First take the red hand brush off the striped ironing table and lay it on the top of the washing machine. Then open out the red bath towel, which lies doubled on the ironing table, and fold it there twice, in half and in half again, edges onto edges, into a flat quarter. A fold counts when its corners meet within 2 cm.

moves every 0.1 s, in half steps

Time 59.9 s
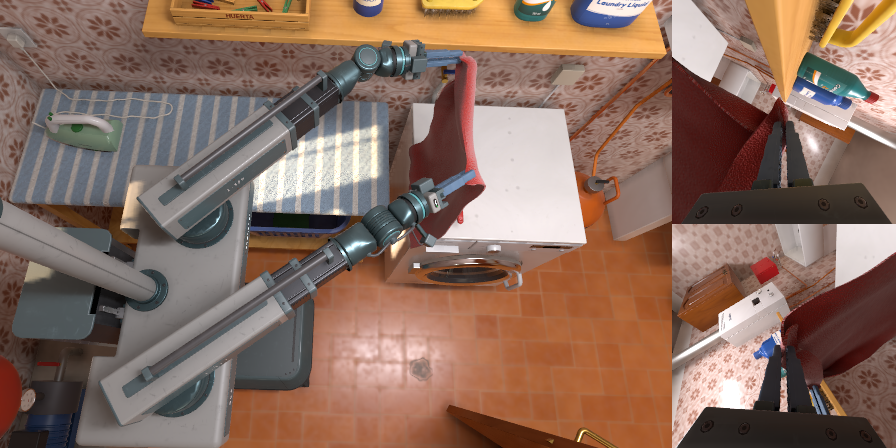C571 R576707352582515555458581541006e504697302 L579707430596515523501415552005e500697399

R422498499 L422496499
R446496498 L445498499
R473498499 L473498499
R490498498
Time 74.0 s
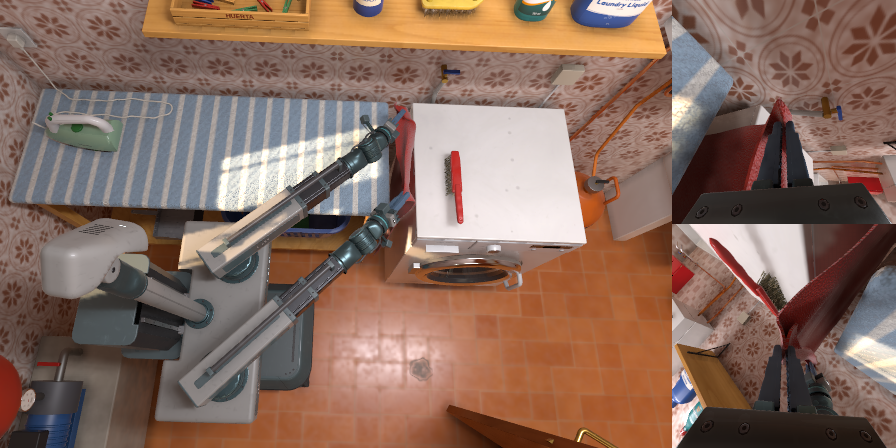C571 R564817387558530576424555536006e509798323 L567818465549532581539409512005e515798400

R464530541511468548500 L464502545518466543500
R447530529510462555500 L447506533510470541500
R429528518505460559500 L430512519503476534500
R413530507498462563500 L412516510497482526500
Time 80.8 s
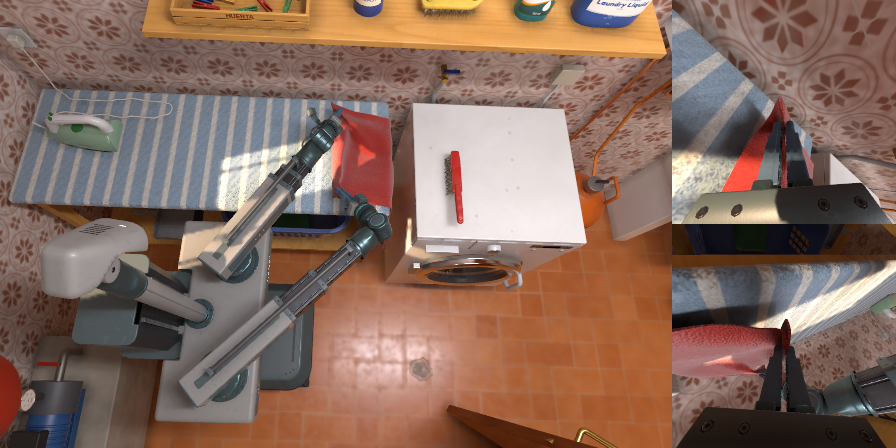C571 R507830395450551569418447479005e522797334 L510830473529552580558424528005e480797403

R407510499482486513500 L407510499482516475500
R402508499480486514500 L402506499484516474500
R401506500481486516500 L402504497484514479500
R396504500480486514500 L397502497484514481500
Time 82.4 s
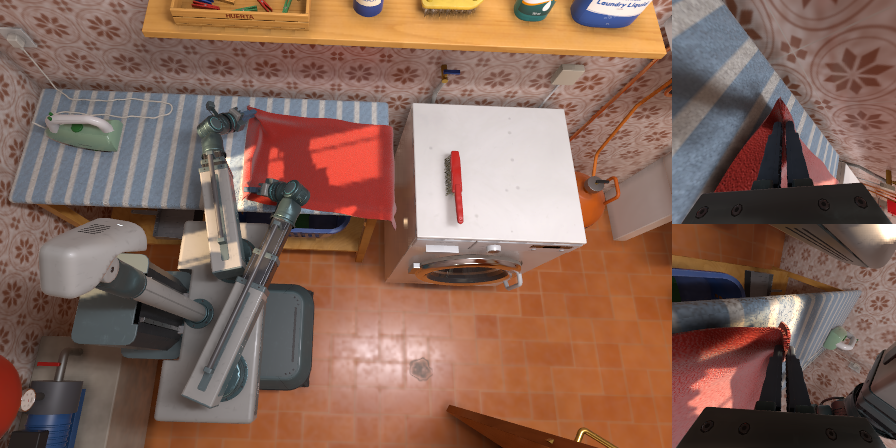C571 R430835396426560529435425489005e468797354 L433837474542562566549423541005e411797409

hold
L500496500
R499498498
R499498498
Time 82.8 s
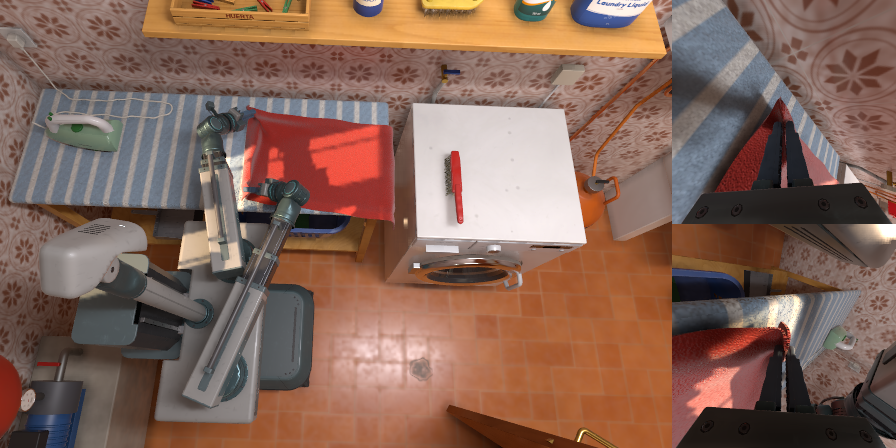C571 R430835396426560530435425489005e468797354 L433837474542562566549423541005e411797409

hold
hold
hold
hold
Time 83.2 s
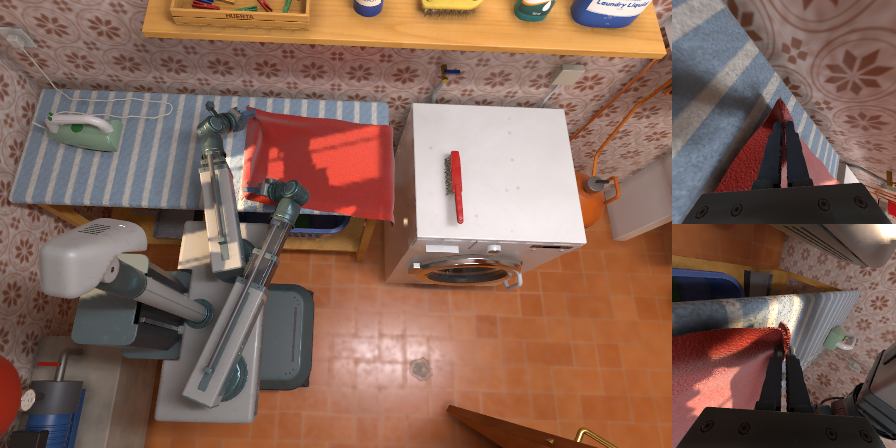C571 R430835396426560530435425489005e468797354 L433837474542562566549423541005e411797409

hold
hold
hold
hold
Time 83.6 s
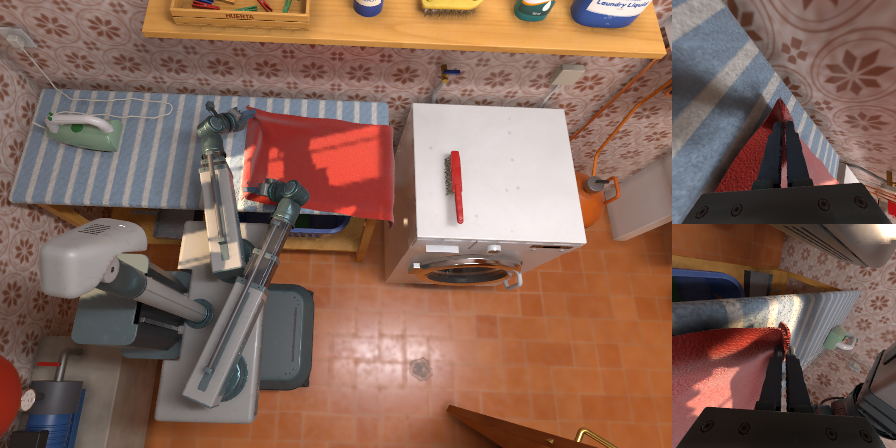C571 R430835396426560530435425489005e468797354 L433837474542562566549423541005e411797409

hold
hold
hold
hold
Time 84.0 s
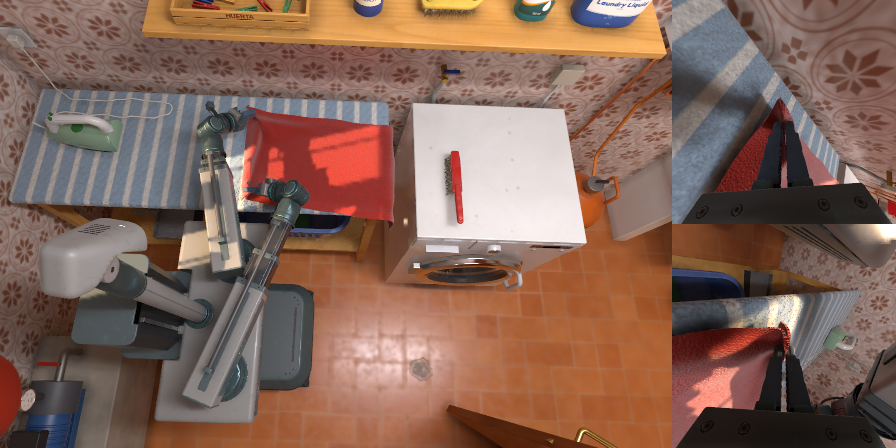C571 R430835396426560530435425489005e468797354 L433837474542562566549423541005e411797409

hold
hold
hold
hold
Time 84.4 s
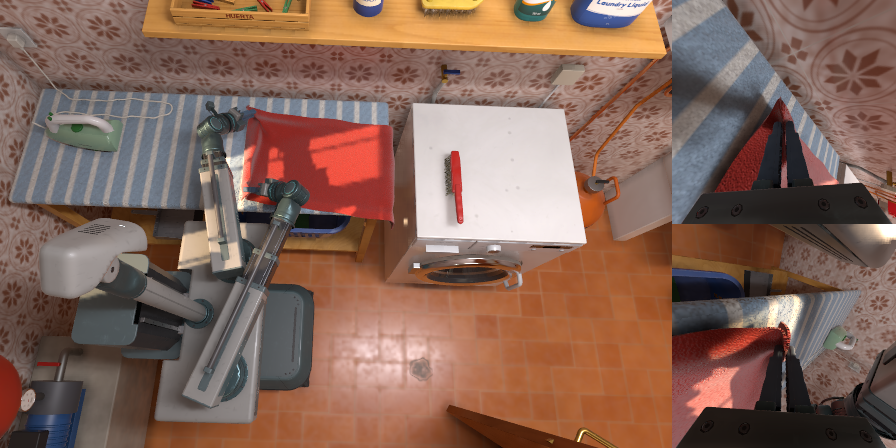C571 R430835396426560530435425489005e468797354 L433837474542562566549423541005e411797409

hold
hold
hold
hold
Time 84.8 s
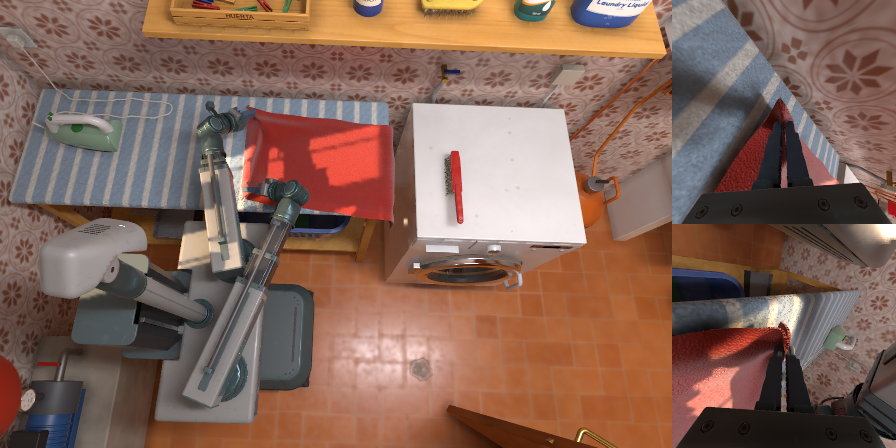C571 R430835396426560530435425489005e468797354 L433837474542562566549423541005e411797409

hold
hold
hold
hold
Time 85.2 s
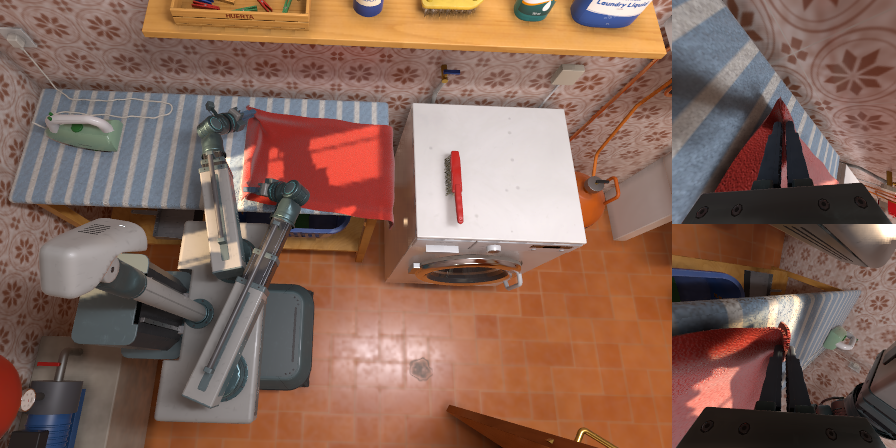C571 R430835396426560530435425489005e468797354 L433837474542562566549423541005e411797409

hold
hold
R501498497500500500529
hold
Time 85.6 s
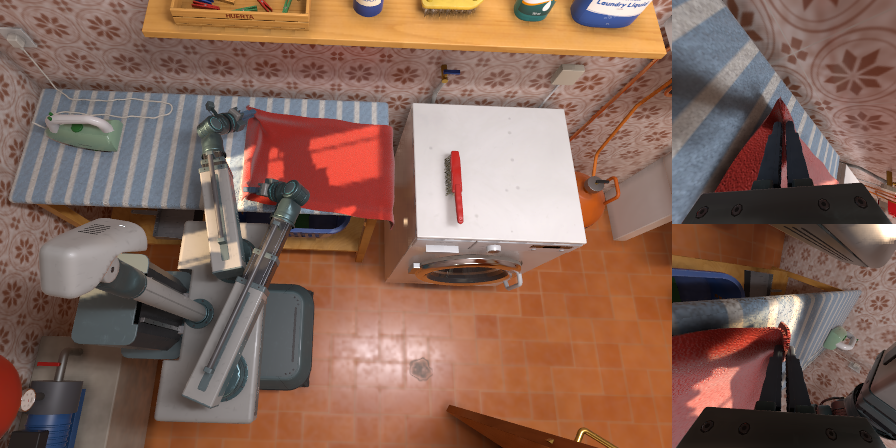C571 R430835396426560530435425489005e468797354 L433837474542562566549423541005e411797409

hold
hold
hold
hold
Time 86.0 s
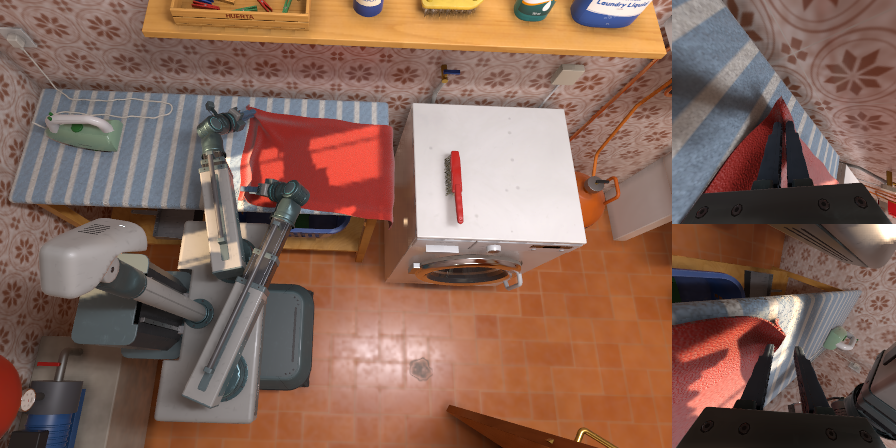C571 R430835396426560529435425489034e468797354 L433837474542562566549423541005e411797409

hold
hold
hold
hold
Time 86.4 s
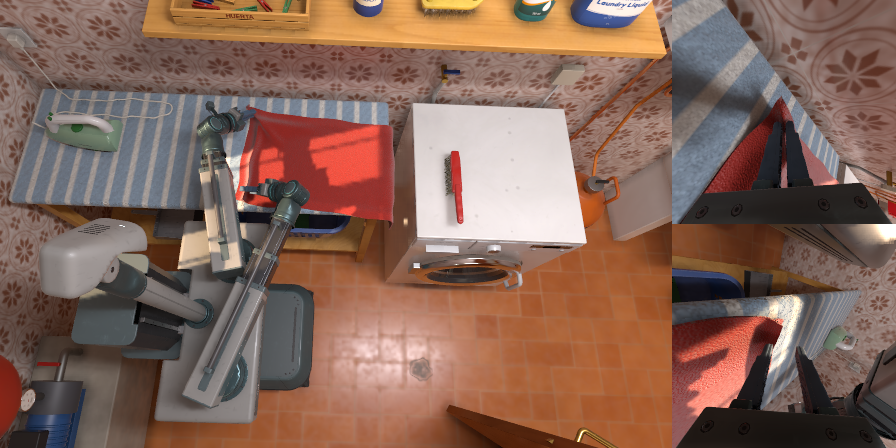C571 R430835396426560529435425489034e468797354 L433837474542562566549423541005e411797409

hold
hold
R502498499
hold
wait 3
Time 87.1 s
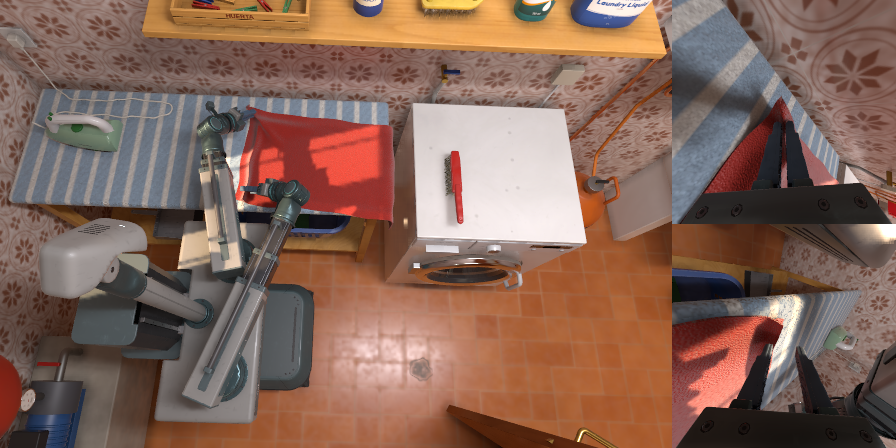C571 R430835396426560529435425489034e468797354 L433837474542562566549423541005e411797409

R509496496501504502500 L487506500498498510500
R523494492503508501500 L471516500499492521500
R535490486503514503500 L454524501498488534500
R545488483504518505500 L442526503499486545500
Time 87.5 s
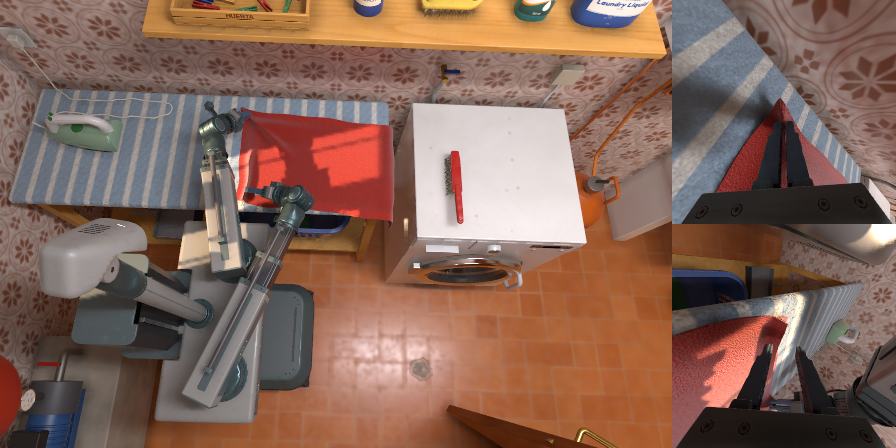C571 R436834394427559536435424493034e470797350 L425841475527569567559433545005e413797408

R552488485503524505500 L434524504496484548500
R557490485500528504500 L434518504494484549500
R559496486494536505500 L435514504491486546500
R562500487490542507500 L435512504487486543500
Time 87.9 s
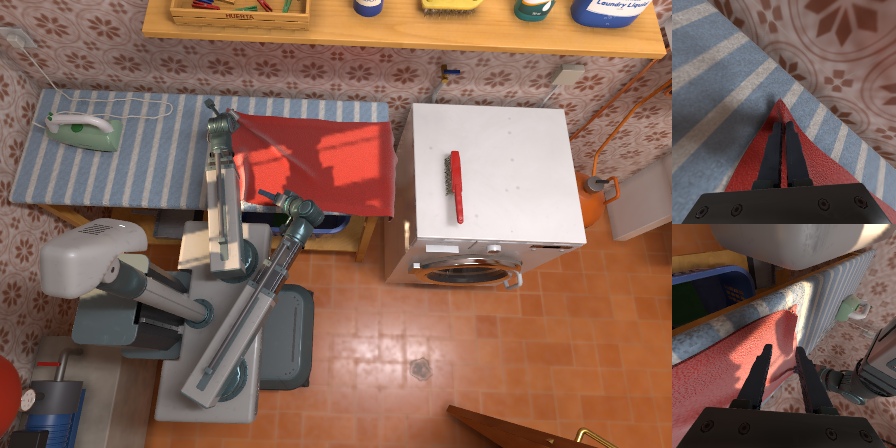C571 R448833391435557551439422509034e476797339 L412845476495576565573458554005e417797410

R559500490486546509500 L440510504484488536500
R558500491487548510500 L445508501482488533500
R554498493488546512500 L450506501481490531500
R552498493491546513500 L452502500482490528500
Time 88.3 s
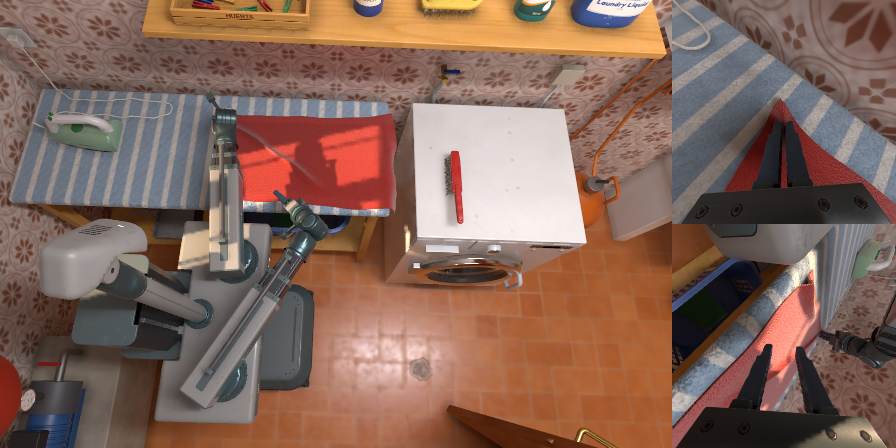C571 R460833389450557565453419536034e478797329 L401847477472579555575483564005e420797418

R546496494492542512500 L456500501485492525500
R537494494495534513500 L462498500485492520500
R529494495498526510500 L471498500490494516500
R521494497499518507500 L480496500492496510500
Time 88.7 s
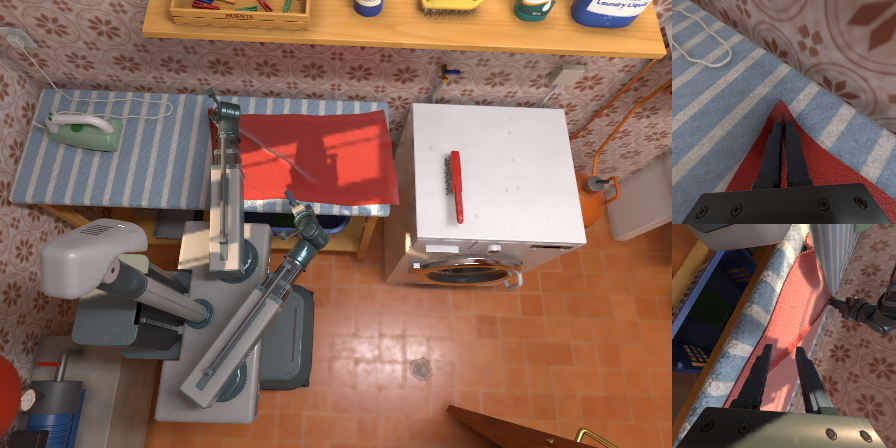C571 R467833389461556573469417547034e478797323 L395847478460579547573497568005e421797424

R510494498500510504500 L487498500
R502496499 L495498498
hold
hold
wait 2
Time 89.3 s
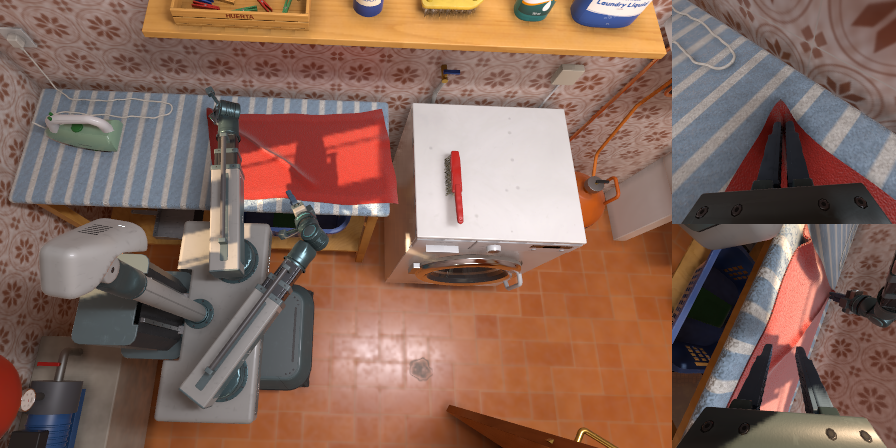C571 R468832389463556574472417548034e477797322 L393847478458579545573500569005e421797425

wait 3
R499498498 L499498498500500500540
L499498498500500500540
L499498498500500500540
L501498497500500500540
L501498497500500500540
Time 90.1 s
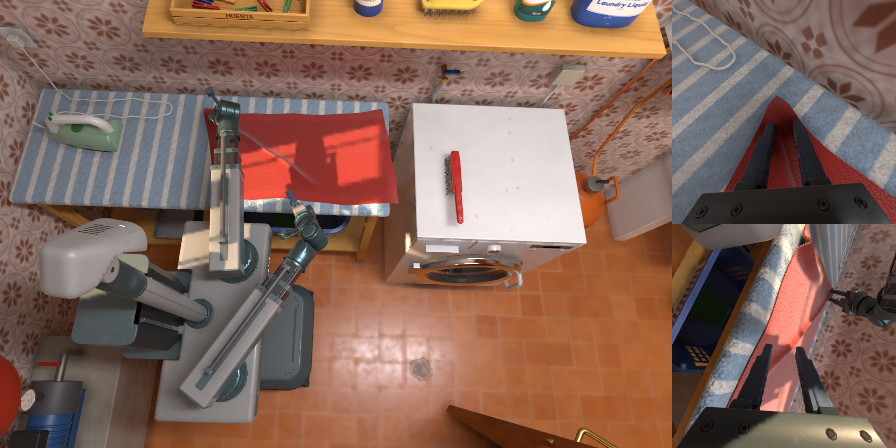C571 R468833389463556574472417548034e477797322 L393847478458579545573500569034e421797425

L501498497500500500527
hold
hold
hold
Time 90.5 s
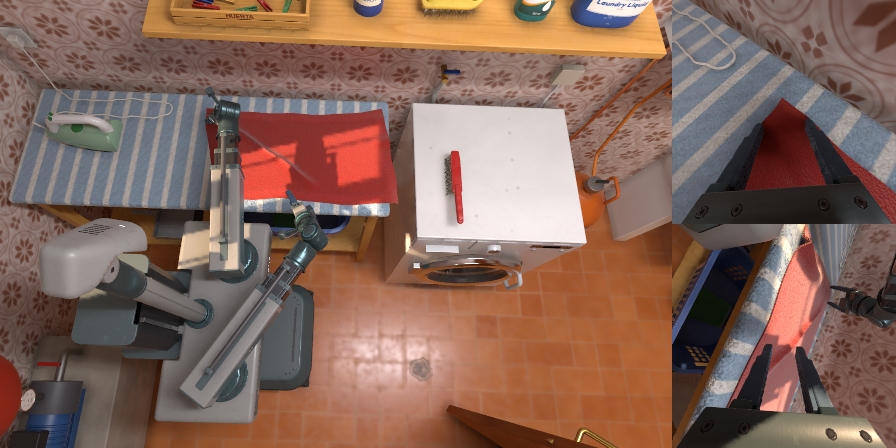C571 R468833389463556574472417548034e477797322 L393847478458579545573500569060e421797425

hold
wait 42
R503498501495512509500 L501488502506502504500
R506498504490524520500 L504478505513502505500
R509498509487536533500 L516468506521506508500
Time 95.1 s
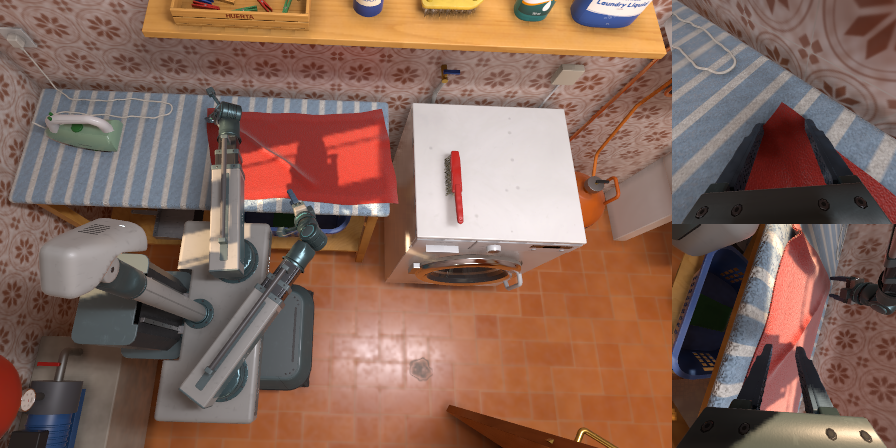C571 R469833389465556575482417553034e477797321 L394845478457576549573498568061e422797423

R513498514484546541500 L530464508522512510500
R516500515482554546500 L554470508517522508500
R516500515483554548500 L577482508509528505500
R516500515484554547500 L594490507503532503500
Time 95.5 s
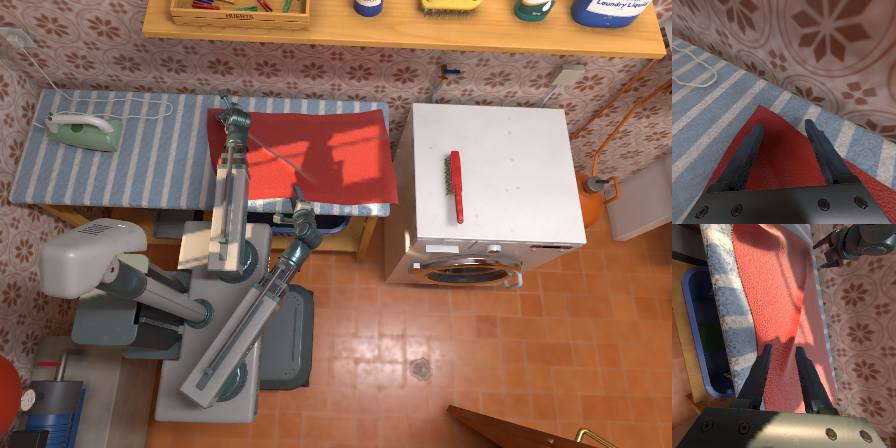C571 R472833393476557579529427562034e474797322 L405840480461567563582495557061e428797416

R517500517487556548540 L607494508503538501520
R517500517489556547540 L613494505501540502500
R516500515491554546540 L615494502501540502500
R514502516491556548540 L618494498501540502500
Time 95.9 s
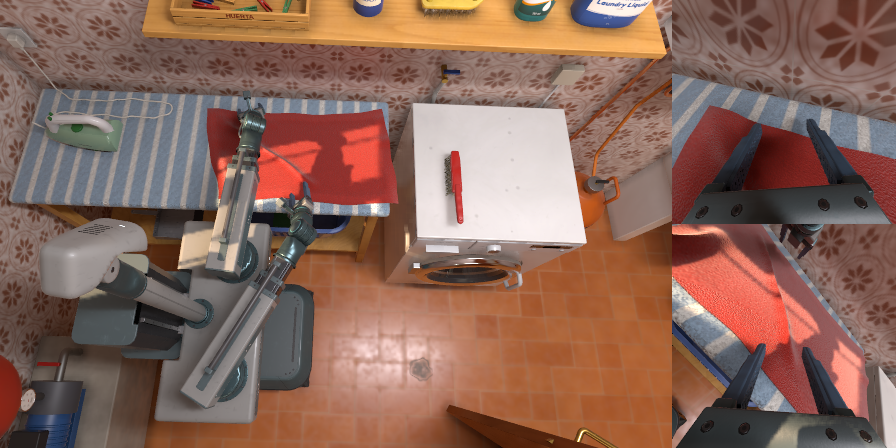C571 R476834397490558581578453543060e470797324 L431839481481566573596496528073e438797412

R514504516491558548527 L623492494503540501500
R512506516492556545500 L624492491503540503500
R509506515494556545500 L623492489503540503500
R507506515498550538500 L609492487503536503500
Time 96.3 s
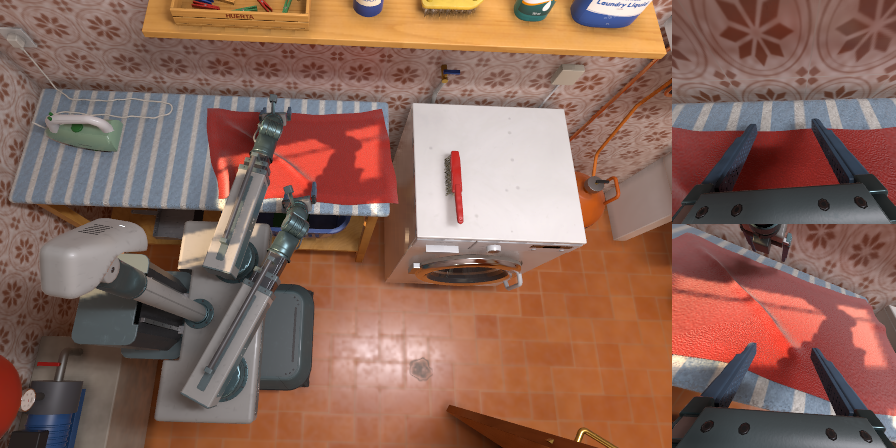C571 R478836401504561579598484507080e466797328 L457838479501564577600498500080e448797408

R507504510499542531500 L592490488503530503500
R506502508500532524500 L570490489504522500500
R504500505501524517500 L550492494504516500500
R501500502500514509500 L525494497
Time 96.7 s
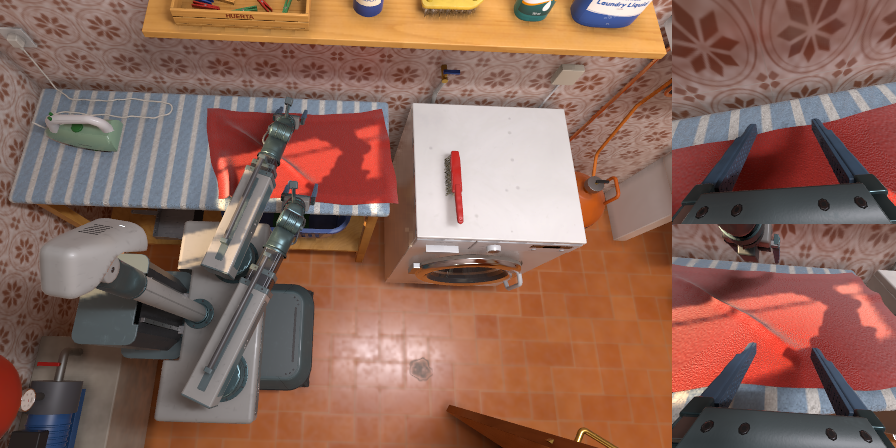C571 R479837402512562577599500486080e463797331 L470837478511562577599500486080e454797406

L510496498500504500500
hold
hold
R503498501
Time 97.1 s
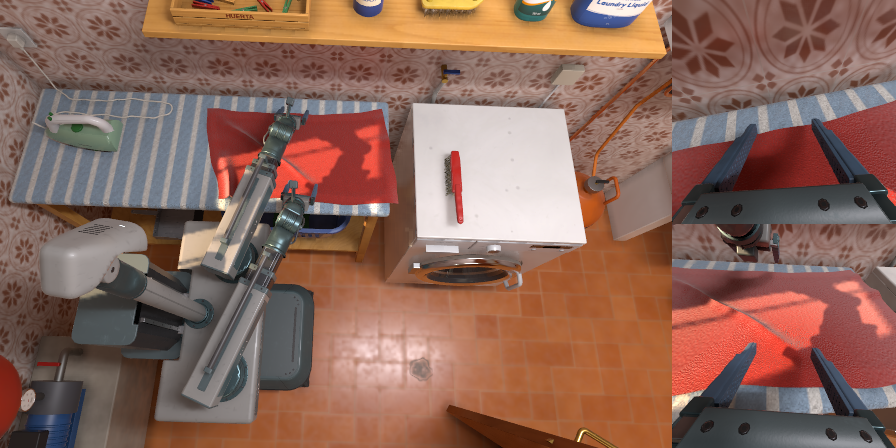C571 R479837403512563577599500485080e462797331 L471837478512562577599500485080e455797406

R504498505 L501496497499500498500
L504496498
hold
hold
hold
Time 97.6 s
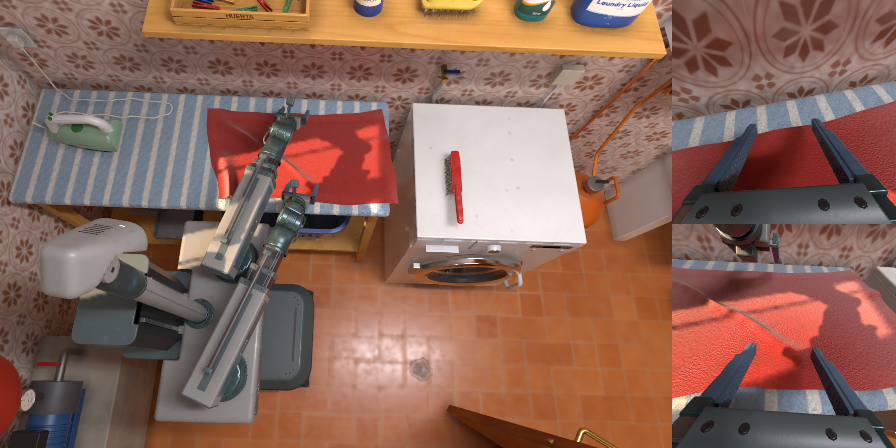C571 R480837403512563577599500485080e463797332 L471837478513562577599499485080e455797406

R500502500 L499502498
R500516500e501518502 L499514498e498518501
R499532498e501534502 L499530498e498534501
R499542498e501542502 L499542498e498542501
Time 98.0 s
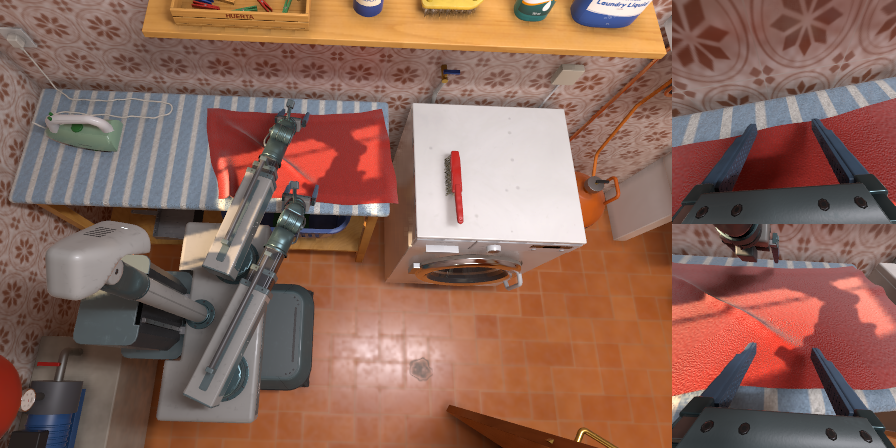C571 R480840403512563577599500485080e463801332 L471840478513563577599499485080e455801406

R499542498e500546500 L499542498e500546500
R499532498e500536500 L499532498e500536500
R499516498e500518500 Le500518500
Re501504502
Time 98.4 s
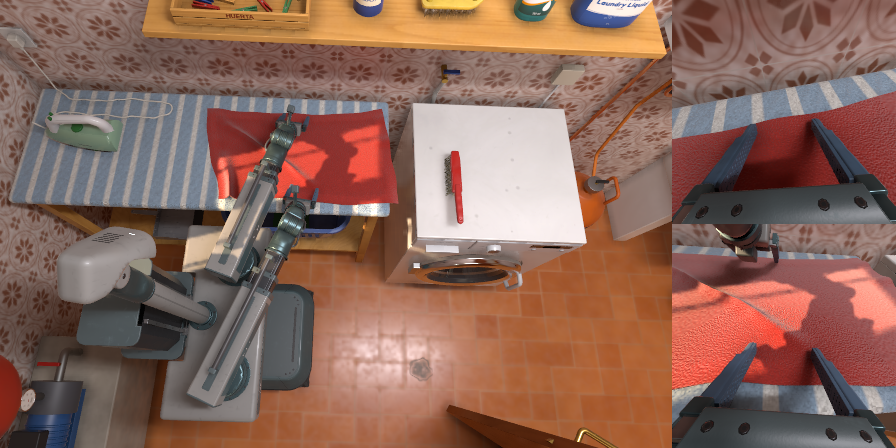C571 R480847403512563577599500485080e463808332 L471847477513562577599499485080e455808406

hold
hold
R500500500500500500500 L500500500500500500500
R500502500
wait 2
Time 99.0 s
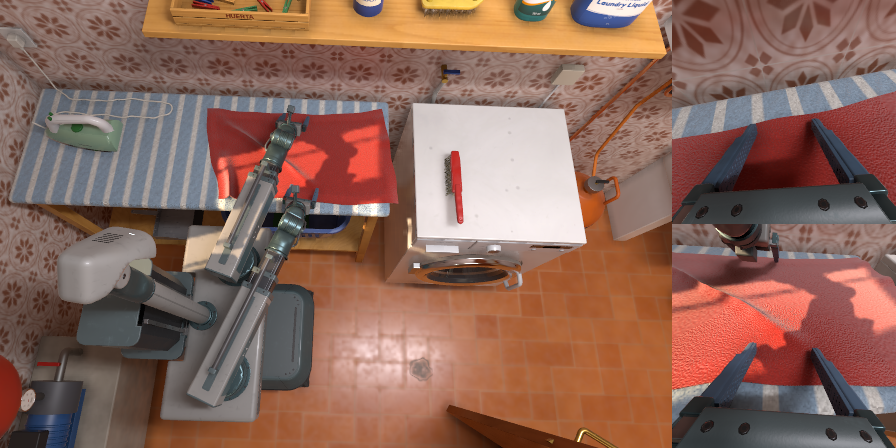C571 R480848403512563577599500485080e463808333 L471847477513562578599499485080e455808406

hold
R499500498499498498490 L500500500497500499490
R500500500498498496490 L500500500498498496490
R500500500498500501490 L500500500498500501490
R500500500500502504500 L502500499500504504490
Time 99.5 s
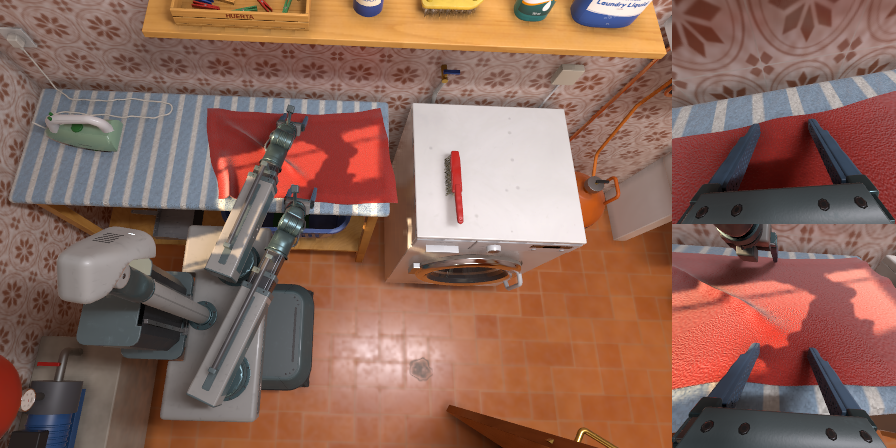C571 R480848404512563577599500485071e463808333 L471847478513562578599499485071e455808406

R502500499498500501490 L502500499498502501490
R501500497498498496490 L499500498498498496490
R501500497497500499490 L499500498497498499490
R502500499499504503500 L502500499499502503490
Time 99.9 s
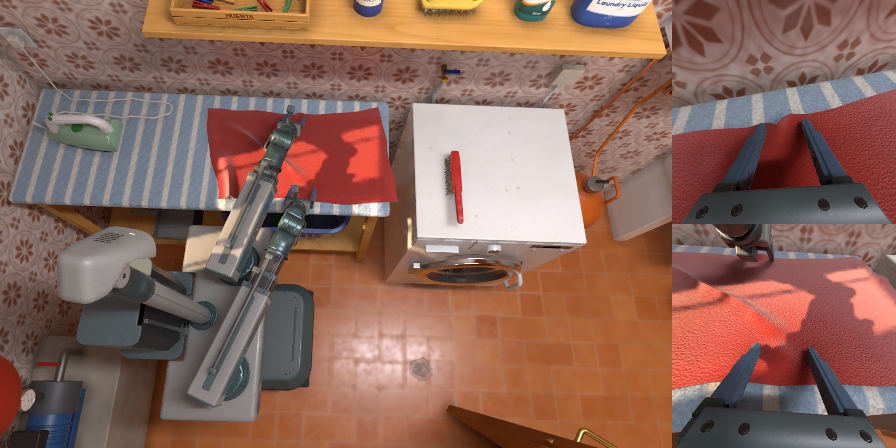C571 R480848403512563577599500485067e463808332 L471847478513562578599499485052e454808406

R502500499498500501490 L502500499498500501490
R499500498498496496490 L500500500498498496490
R499500498497500499490 L499500498497500499490
R500500500499504503490 L499500498499502503490
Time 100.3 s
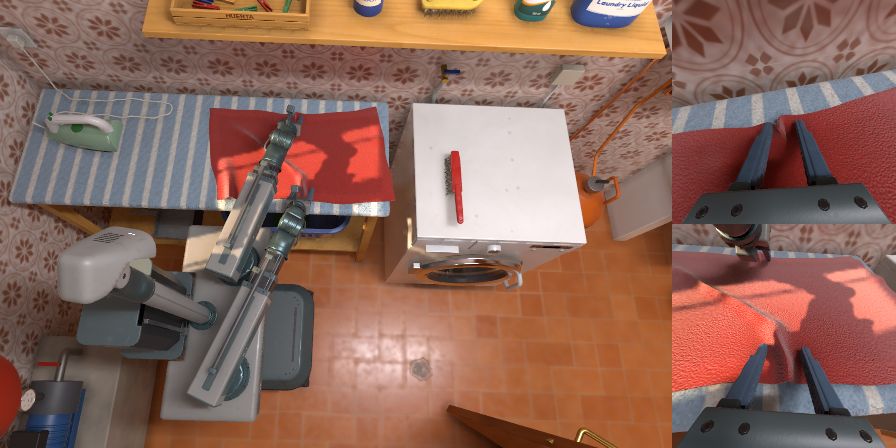C571 R480848403512563577599500484043e463808332 L471847478513562578599499484032e454808406

R502500499498500501490 L502500499498500501490
R502500499498496496490 L502500499497498497490
R500500500497500499490 L500500500498500501490
R500500500499502503490 L500500500500502504490
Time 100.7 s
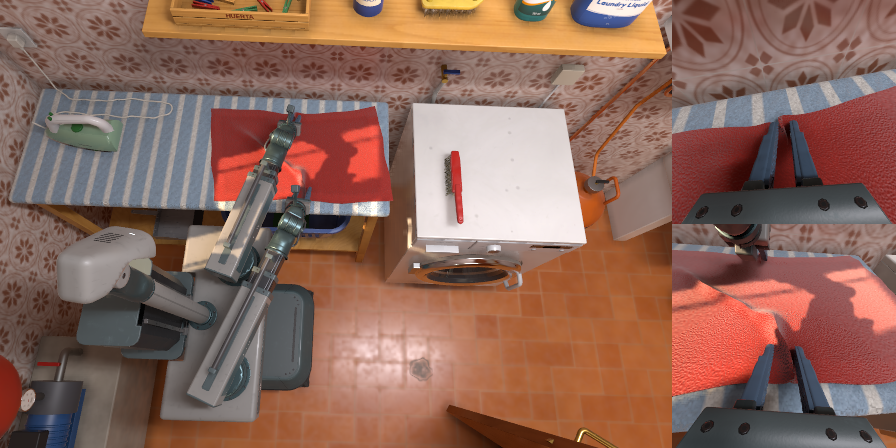C571 R480848404512563577599500485024e463808333 L471847478513562577599499484014e454808406

R499500498500500500490 L502500499500500500492
R501500497498498496490 L502500499498498496493
R499500498499498498490 L501500497499498498495
R502500499499500503492
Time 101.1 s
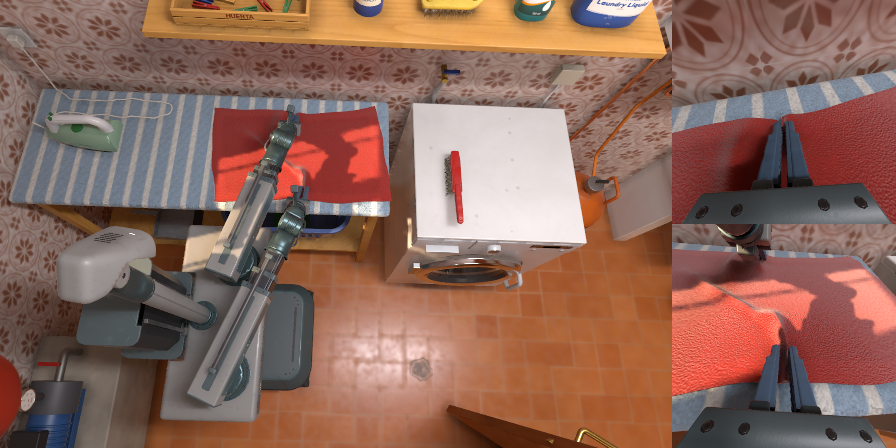C571 R480848403512563577599499485007e462808333 L471847477512562578599499485005e455808406

R502500499499502503494 L502500499498502501500
hold
hold
L500500500500500500490
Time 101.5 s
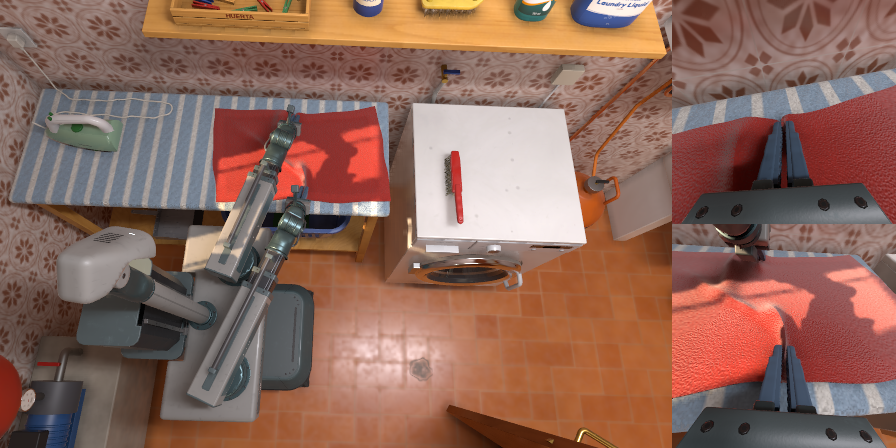C571 R480848403512563577599500485006e463808333 L471847477513562577599499484004e455808406

hold
R502496499 L502496499
R502488499e500488500 L502488499e501488502
R502478499e500478500 L500478500e501478502
R499466498500500500490e500468500 L499466498e501468502
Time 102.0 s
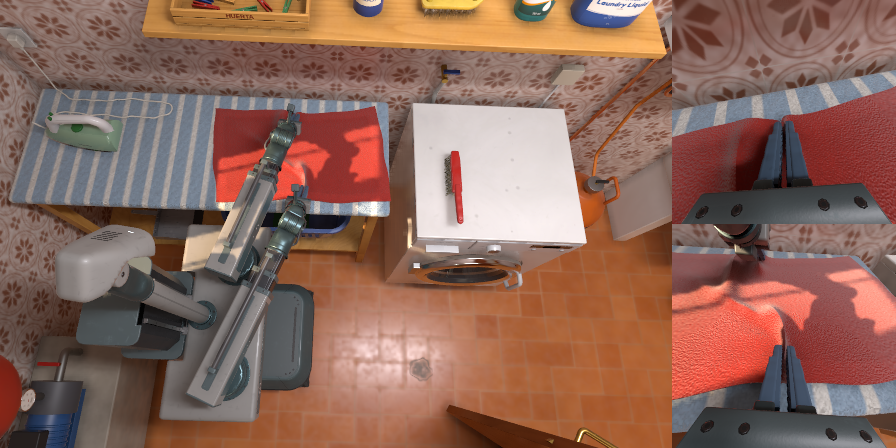C571 R480846404512563576599500485006e463806333 L471845478513562577599499484004e455806406

R499456498e499462498 L499456498e500462500
R499450498e499456498 L501448497e502456499
R501442497e500454496 L499442498e501454497
R501438497e499454494 L499438498e500454496
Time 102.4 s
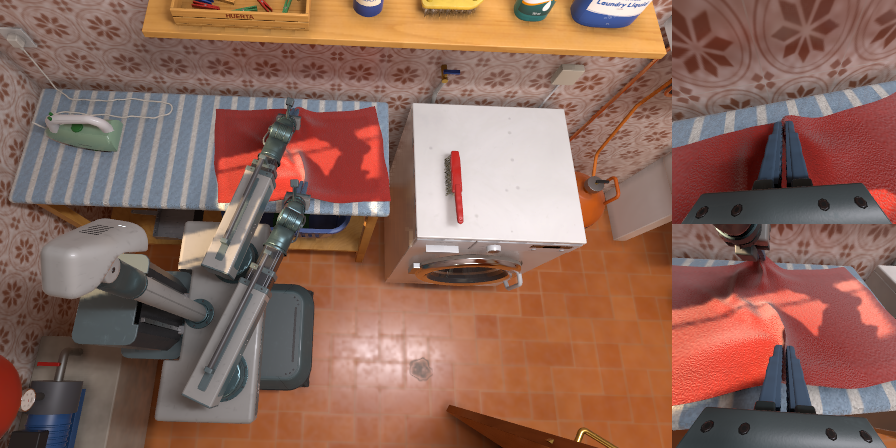C571 R480836404512563577599500485005e463797333 L471836478513562578599499484004e454797406

R499442498e498456496 L499442498e501456497
R499444498e499456498 L499444498e502456499
R499446498e499454498 L499446498e500454500
R499446498e500456500 L499448498e501456502
